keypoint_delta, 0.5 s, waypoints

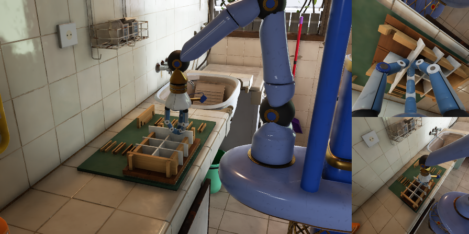R 7 490 1051, 0 100 1, -33 1 -94, 0, tips 0 -11 146, 4 4 146, -5 4 145. Base. Camera 592, 0 38 92, 100 0 0

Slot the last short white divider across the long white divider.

R502524500508500528487500471t500526483i472482472m529483474 B500500500
